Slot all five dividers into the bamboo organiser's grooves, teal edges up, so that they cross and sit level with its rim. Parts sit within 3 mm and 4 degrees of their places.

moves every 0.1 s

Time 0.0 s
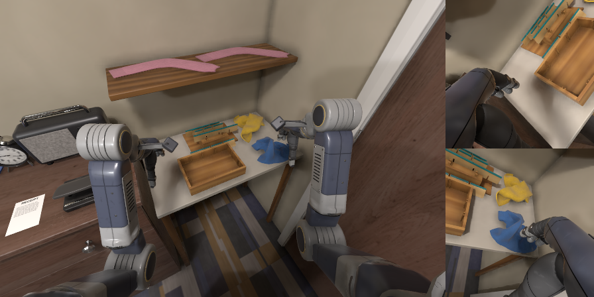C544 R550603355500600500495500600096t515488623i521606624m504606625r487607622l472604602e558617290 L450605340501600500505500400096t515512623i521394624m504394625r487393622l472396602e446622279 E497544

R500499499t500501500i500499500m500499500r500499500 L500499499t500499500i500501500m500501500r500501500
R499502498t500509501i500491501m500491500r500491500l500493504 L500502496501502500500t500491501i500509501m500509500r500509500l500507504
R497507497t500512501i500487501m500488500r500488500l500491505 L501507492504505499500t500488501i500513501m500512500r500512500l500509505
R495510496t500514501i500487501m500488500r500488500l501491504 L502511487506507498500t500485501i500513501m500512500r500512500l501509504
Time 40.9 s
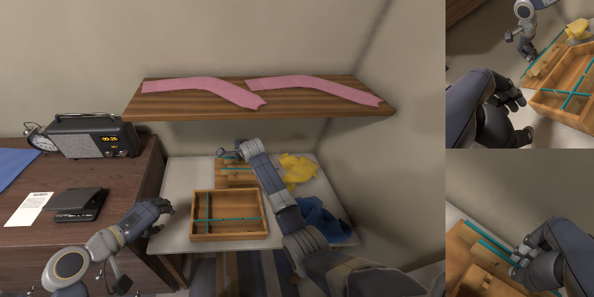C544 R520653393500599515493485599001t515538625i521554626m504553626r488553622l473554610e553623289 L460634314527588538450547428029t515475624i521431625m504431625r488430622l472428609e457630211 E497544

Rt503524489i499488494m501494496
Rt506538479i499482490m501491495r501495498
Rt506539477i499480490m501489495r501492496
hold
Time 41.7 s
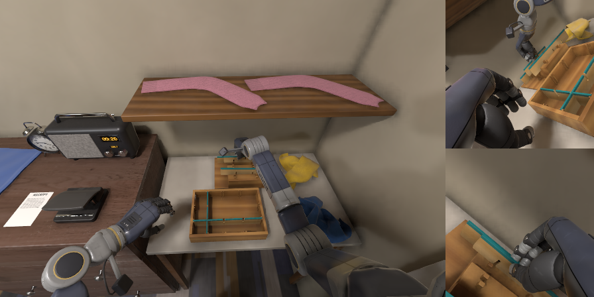C544 R520650393498599515482485597000t516541623i521555625m503552625r487550621l472551610e554623290 L460634314527588538450547428029t515475624i521431625m504431625r488430622l472428609e457630211 E497544

R501481498500495501500
R502478498501497500500t503536478i498476487m501490495
R501475494504497500500
R500472486506498502500
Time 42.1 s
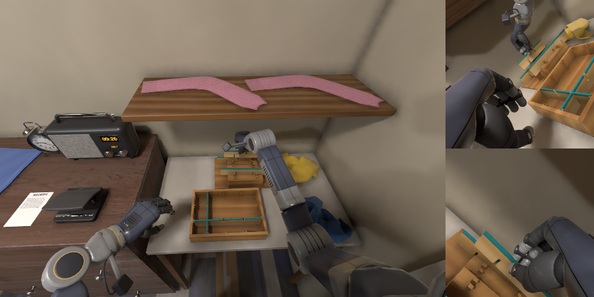C544 R520640391497598518477481596000t517542623i521555625m503552624r487548621l472551610e555623290 L460634314527588538450547428029t515475624i521431625m504431625r488430622l472428609e457630211 E497544

R498475478507498502500
R497481474506498501500
R496488470504498501500
R495492468503497501500t502536479e505512478
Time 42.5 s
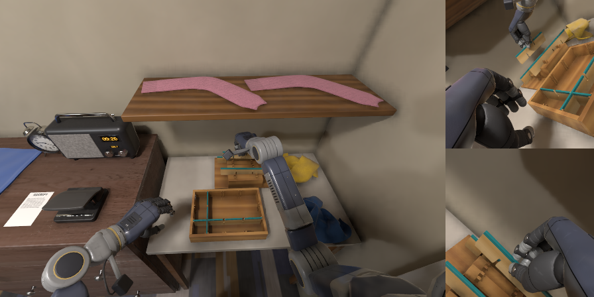C544 R518633380494596527475473593000t517542623i521555625m503551624r487548621l472551610e556628282 L460634314527588538450547428029t515475624i521431625m504431625r488430622l472428609e457630211 E497544

R494495466501494500500
R494498465498489499500
R492499467496485499500
R491500469496483499500t501535479
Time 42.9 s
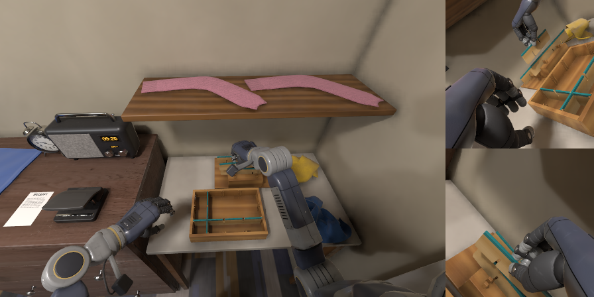C544 R515632365490597523458475588000t517542623i521555625m503551624r487548621l472551610e558632274 L460634314527588538450547428029t515475624i521431625m504431625r488430622l472428609e457630211 E497544

R491501472497482498500
R492500475498483498500
R493501478498484499500
R494503481498483499500
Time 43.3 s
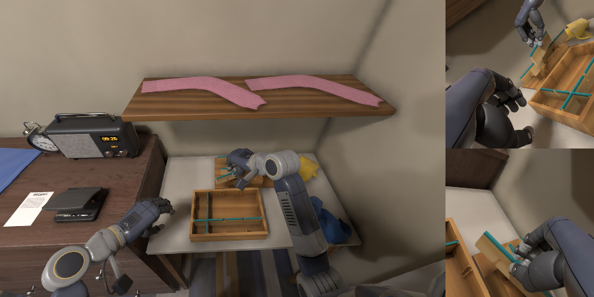C544 R512633355488598517437479575000t517542623i521555625m503552624r487548621l472551610e559633270 L460634314527588538450547428029t515475624i521431625m504431625r488430622l472428609e457630211 E497544

R494504483498483499500t500535479
R494506484499484499500
R495506485500484498500
R496507485499483498500
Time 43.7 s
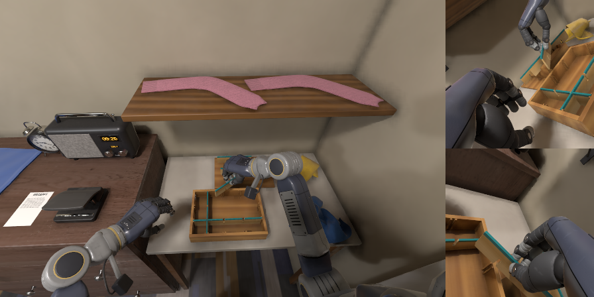C544 R509635348487598513419482556000t516542623i521555625m503552624r487548621l472551610e560633270 L460634314527588538450547428029t515475624i521431625m504431625r488430622l472428609e457630211 E497544

R496506485499483499500
R496504485500484499500
R496504485500484499500t499535480i499475487
R496504486500483499500
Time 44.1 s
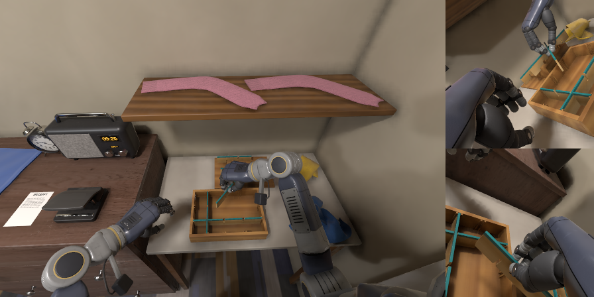C544 R507638341485599509408483534000t516542623i520555625m503552624r487548621l472551610e561633270 L460634314527588538450547428029t515475624i521431625m504431625r488430622l472428609e457630211 E497544

R496505486500483499500
R496506486500484499500
R496506486500484499500
R496506486500484499500
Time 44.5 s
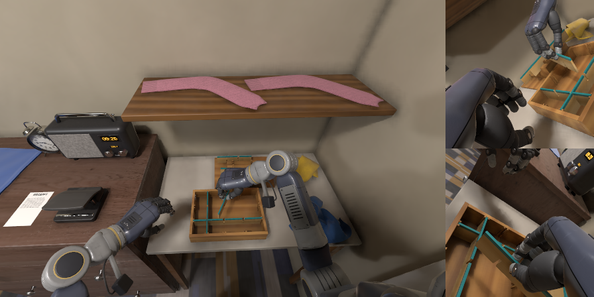C544 R506641335485599505402485510000t516542623i520555625m503552624r487548621l472551610e562632272 L460634314527588538450547428029t515475624i521431625m504431625r488430622l472428609e457630211 E497544

R496506487500484499500
R496505488500483499500
R496505488500483499500t498535479i499474486
R496505489501484499500
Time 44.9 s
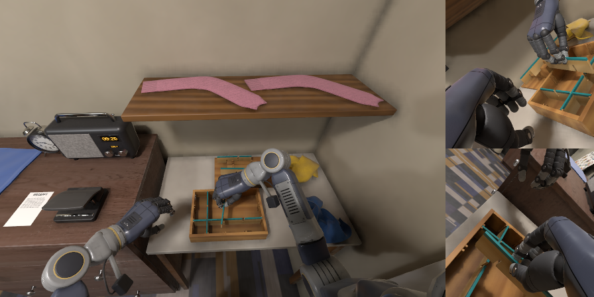C544 R504643330486599502402486484000t516541623i521555625m503552625r487548621l472551610e562631275 L460634314527588538450547428029t515475624i521431625m504431625r488430622l472428609e457630211 E497544

R497503492501488500500
R499501495500494500500
hold
hold
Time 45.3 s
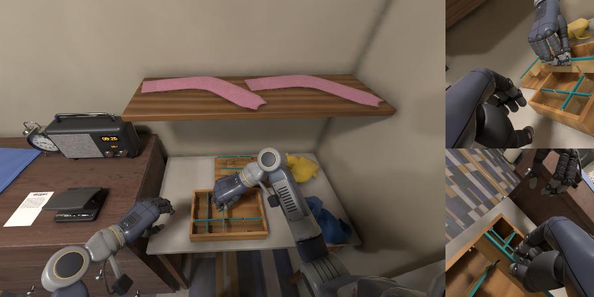C544 R503644329486599501404487476000t516541623i521555625m503552625r487549621l472551610e562630276 L460634314527588538450547428029t515475624i521431625m504431625r488430622l472428609e457630211 E497544

hold
R500501500499500500500
R501502500498499500500
R500502500498498500500
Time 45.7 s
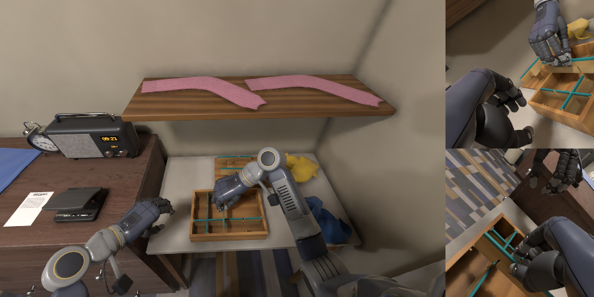C544 R504645329486599499404486475000t516541623i521555625m503552625r487549621l472551610e562630277 L460634314527588538450547428029t515475624i521431625m504431625r488430622l472428609e457630211 E497544

R499502501498498500500t497535480m502491496
R499502500498499500500
R500502499498499500500
hold
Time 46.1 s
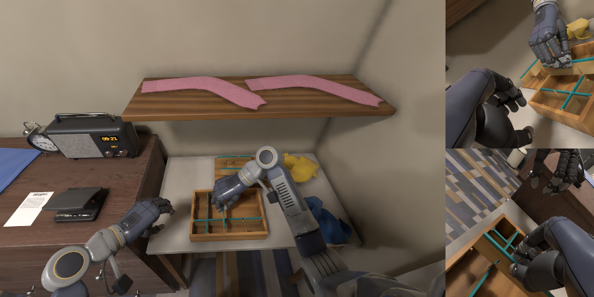C544 R503646329486599496405485474000t515541623i521555625m503552625r487549621l472551610e562629278 L460634314527588538450547428029t515475624i521431625m504431625r488430622l472428609e457630211 E497544

hold
hold
R501499499501500499500
R501499499502501499500
hold
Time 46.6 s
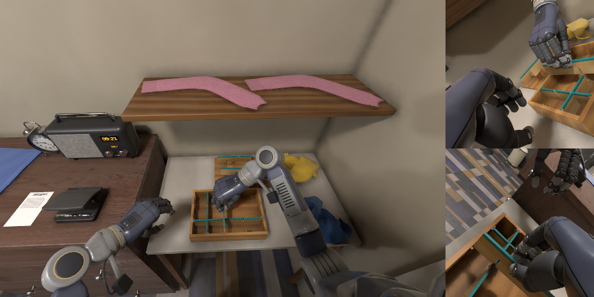C544 R503646329487599497404486474000t515541623i521555625m503552625r487549621l472551610e562629278 L460634314527588538450547428029t515475624i521431625m504431625r488430622l472428609e457630211 E497544

R501500499500501500500
R501500499500501500500m501491495r502494497
hold
hold
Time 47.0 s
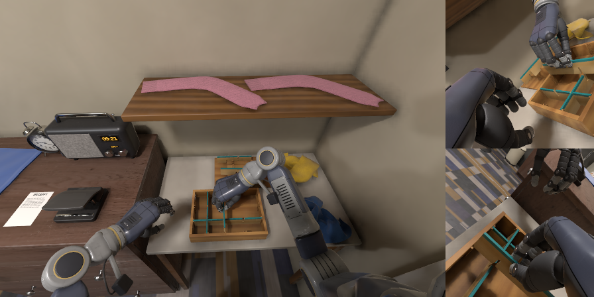C544 R504646329487599498404487475000t515541623i521555625m503552625r488549621l472551610e562630278 L460634314527588538450547428029t515475624i521431625m504431625r488430622l472428609e457630211 E497544

hold
R500500499500501501500
hold
R500500499t496535480r501495497
R500501499
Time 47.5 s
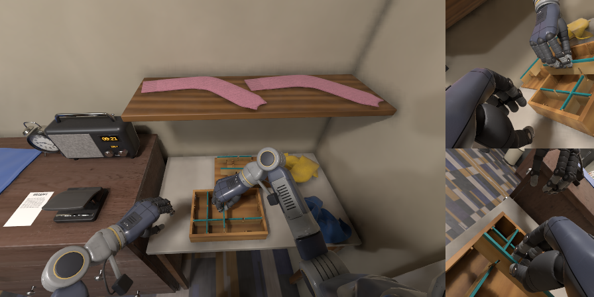C544 R504646329486599498404486476000t515541623i521555625m503552625r488549621l472551610e562630277 L460634314527588538450547428029t515475624i521431625m504431625r488430622l472428609e457630211 E497544

R501502499
R501503499
R500503499
hold
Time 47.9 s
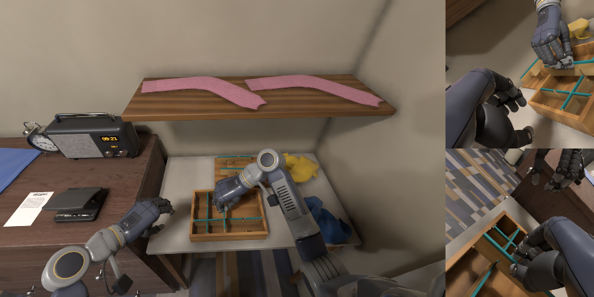C544 R504647329486599498404486476000t515541623i521555625m503552625r488549621l472551610e562630276 L460634314527588538450547428029t515475624i521431625m504431625r488430622l472428609e457630211 E497544

hold
hold
R500502499
R499504500500500499500
R499505500
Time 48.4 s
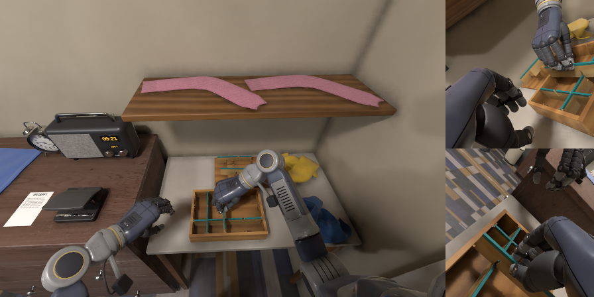C544 R503648329486599497404486476000t515541623i521555625m503552625r488549621l472551610e562630276 L460634314527588538450547428029t515475624i521431625m504431625r488430622l472428609e457630211 E497544

R500506499
R501507499
R500508499
R499508499
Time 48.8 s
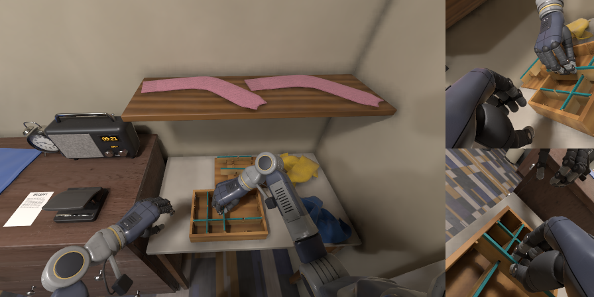C544 R503652329487599497404487476000t515541623i521555625m503552625r488549621l472551610e562631275 L460634314527588538450547428029t515475624i521431625m504431625r488430622l472428609e457630211 E497544

R499509499
R499508500t496535480i498474486r500496498
R499507500
R499506499
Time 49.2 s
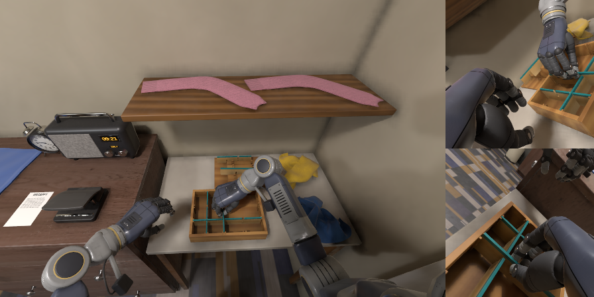C544 R503655329487599497404487476000t515541623i521554625m503552625r488549621l472551610e561631274 L460634314527588538450547428029t515475624i521431625m504431625r488430622l472428609e457630211 E497544

R500506499
hold
hold
Rt498527487i499480490m501493497
Rt498510496i500493497m501498499r500499499
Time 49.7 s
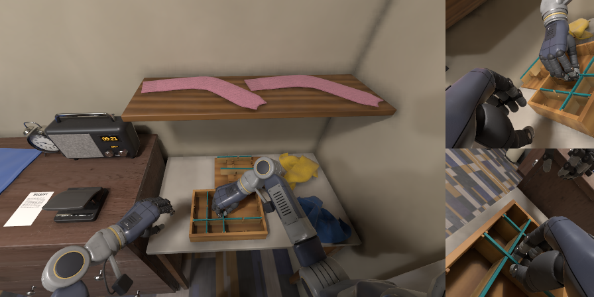C544 R503657330487599498404486476000t515541624i521555625m503552625r487549621l472551610e562631274 L460634314527588538450547428029t515475624i521431625m504431625r488430622l472428609e457630212 E497544

Rt500499500i500501500m500501500r500501500l500501500
R500501499t499498500i499502500m500502500r500502500l500503500
Rt499497500i499503500m499503500r500503500l500504500
Rt500497500i500504500m500504500r500505500l500505500
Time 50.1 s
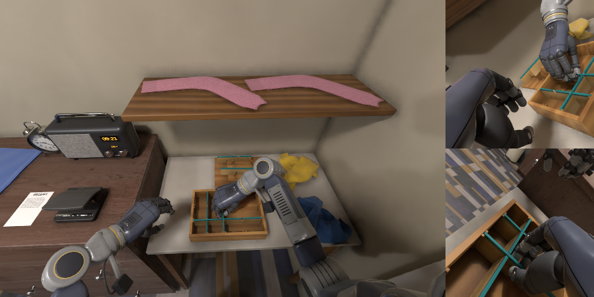C544 R503657329487599497404487476004t515537624i520558625m503555625r487552621l472554610e562631274 L460634314527588538450547428029t515475624i521431625m504431625r488430622l472428609e457630211 E497544

R500499499t500494500i500505500m500507500r500509500l500509500
Rt500496500i501503500m501506500r500508501
Rl500506500
hold
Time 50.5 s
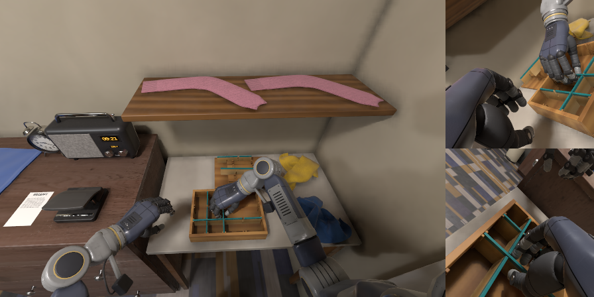C544 R503657329487599497404487476014t515533624i521562625m504562625r487561622l472564610e562631274 L460634314527588538450547428029t515475624i521431625m504431625r488430622l472428609e457630211 E497544

Rr500501500
Rt500499501
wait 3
R500494500
R501488500
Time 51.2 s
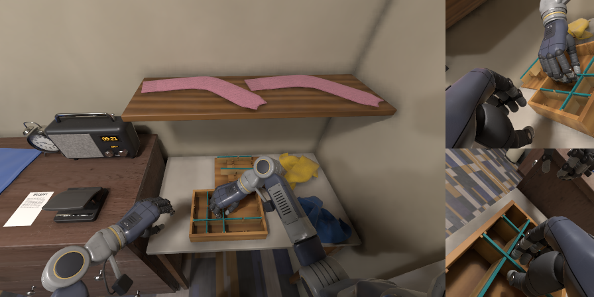C544 R503655330487599497404487476015t514532625i521562625m504562625r487562622l472564610e562631274 L460634314527588538450547428029t515475624i521431625m504431625r488430622l472428609e457630211 E497544

R500486500
R500487500
R500489499
R501490500500501500500
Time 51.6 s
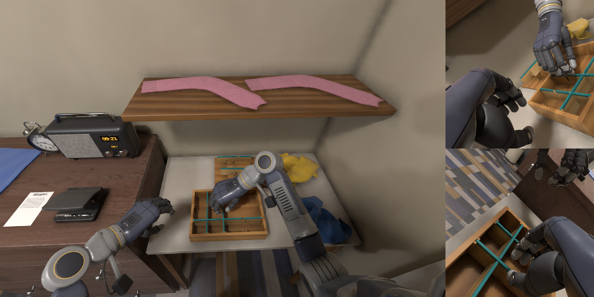C544 R503650330487599498404487476015t514532625i521562625m504562625r487562622l472564610e562630276 L460634314527588538450547428029t515475624i521431625m504431625r488430622l472428609e457630211 E497544

R501490502500505500500
R501490505500509501500
R502491507500512501500
R502491508499514501500
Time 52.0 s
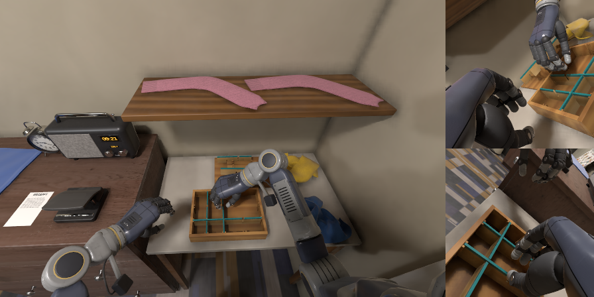C544 R504646333486599499401486491015t514532625i521562625m504562625r487562622l472564610e562631276 L460634314527588538450547428029t515475624i521431625m504431625r488430622l472428609e457630211 E497544

R503492509499516502500
R504492511500517502500
R504492511501518501500
R504493511501518501500
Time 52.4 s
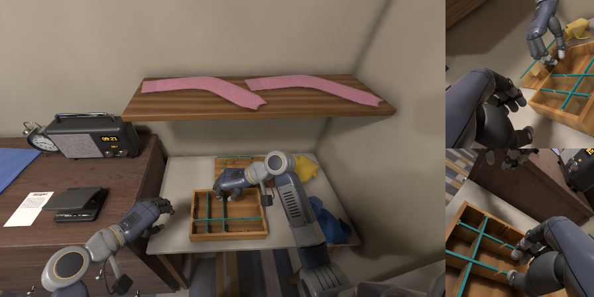C544 R505643338484599503403483517015t514532625i521562625m504562625r487562622l472564610e561632272 L460634314527588538450547428029t515475624i521431625m504431625r488430622l472428609e457630211 E497544

R503494510500516501500
R503496510500515501500
R503497510501514501500
R503496511501514501500
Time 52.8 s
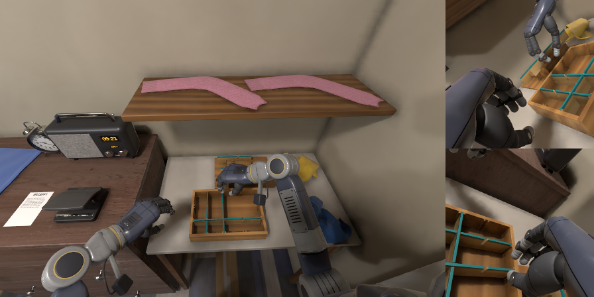C544 R506641343483598507410482539015t514532625i521562625m504562625r487562622l472564610e560633270 L460634314527588538450547428029t515475624i521431625m504431625r488430622l472428609e457630211 E497544

R503496512500514500500
R503496513501514500500
R503496513501513501500
R503497512501513501500
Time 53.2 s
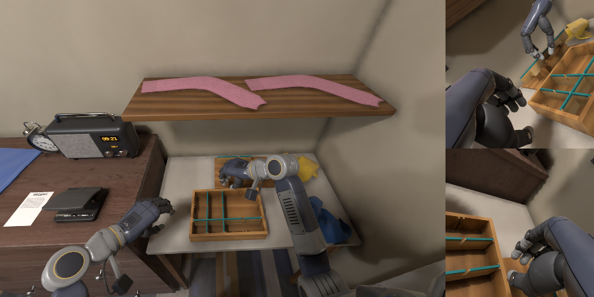C544 R508639349484598511420481557015t514532625i521562625m504562625r487562622l472564610e560633269 L460634314527588538450547428029t515475624i521431625m504431625r488430622l472428609e457630211 E497544

R504498513501514500500
R504498514501514500500
R503498515501514501500
R502498515501514501500
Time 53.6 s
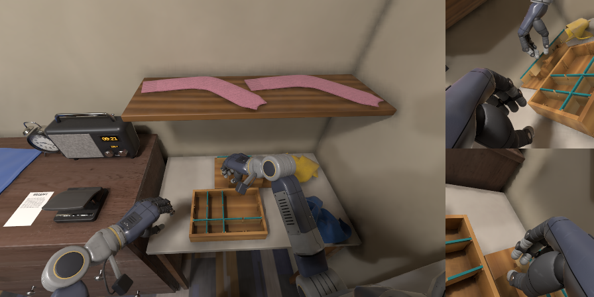C544 R509639356486598515434479572015t514532625i521562625m504562625r487562622l472564610e559633269 L460634314527588538450547428029t515475624i521431625m504431625r488430622l472428609e457630211 E497544

R502498516500513500500
R503499517500513500500
R503499518501514500500
R503499520501515500500
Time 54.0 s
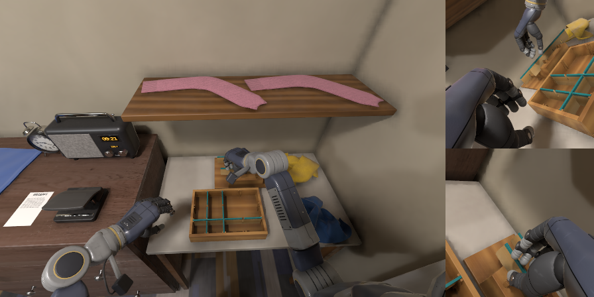C544 R510639364489598518451479585015t514532625i521562625m504562625r487562622l472564610e558632272 L460634314527588538450547428029t515475624i521431625m504431625r488430622l472428609e457630211 E497544

R503499523500515499500e499493517
R503499526499516499500
R503500526499515500500
R502500526499513500500
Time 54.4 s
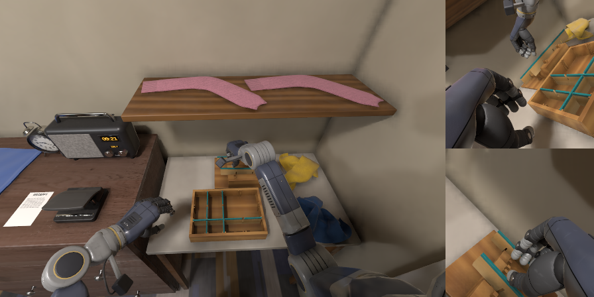C544 R512639376494598518471481594015t514532625i521562625m504562625r487562622l472564610e556629280 L460634314527588538450547428029t515475624i521431625m504431625r488430622l472428609e457630211 E497544

R502500526498510499500
R501501526498506499500
R500503525497504499500
R500506523497504499500
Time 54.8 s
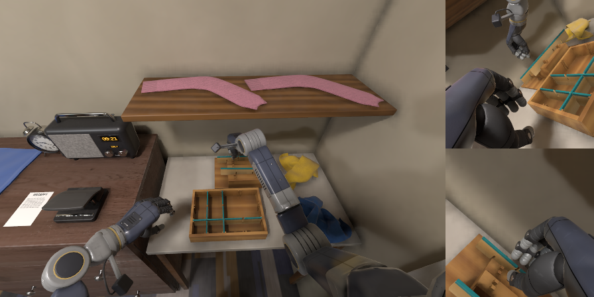C544 R512640388497599513480486597015t514532625i521562625m504562625r487562622l472564610e553623290 L460634314527588538450547428029t515475624i521431625m504431625r488430622l472428609e457630211 E497544

R500508520498502499500
R500510517499501500500
R500511514
R500511511
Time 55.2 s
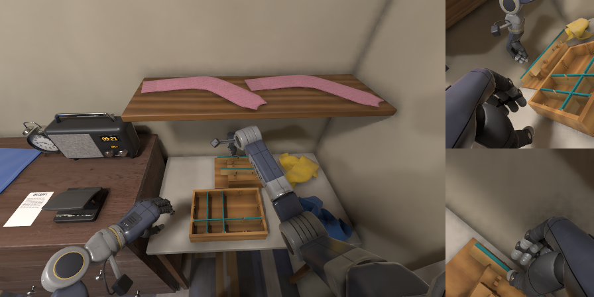C544 R512645395498599511482489598015t514532625i521562625m504562625r487562622l472564610e552618296 L460634314527588538450547428029t515475624i521431625m504431625r488430622l472428609e457630211 E497544

R500512508
R500512506
R500507503
hold
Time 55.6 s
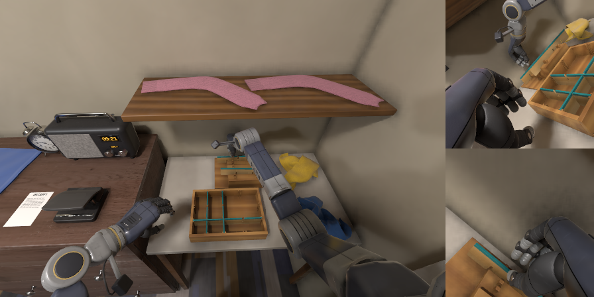C544 R512649398498599511482488598015t514532625i521562625m504562625r487562622l472564610e551617297 L460634314527588538450547428029t515475624i521431625m504431625r488430622l472428609e457630211 E497544

hold
R501502499
R501505498
R501509498
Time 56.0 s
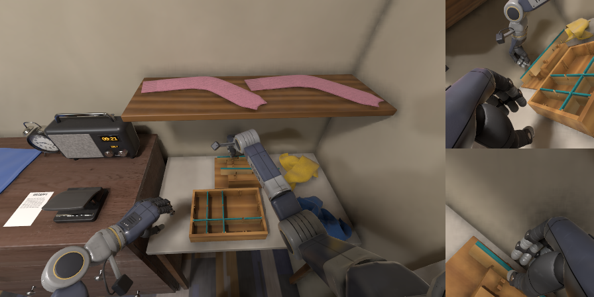C544 R512651398498599512482488598015t514532625i521562625m504562625r487562622l472564610e551618297 L460634314527588538450547428029t515475624i521431625m504431625r488430622l472428609e457630211 E497544

R501510499
R500509499
R500508499
R500507499
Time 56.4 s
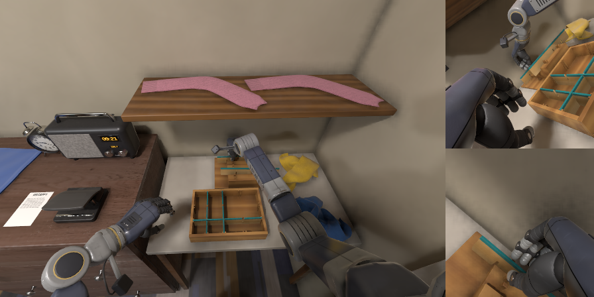C544 R512655398498599512482488598015t514532625i521562625m504562625r487562622l472564610e551618296 L460634314527588538450547428029t515475624i521431625m504431625r488430622l472428609e457630211 E497544

R500505499
hold
R501500499
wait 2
Rt500501500i500496500m500496500r500496500l500495500
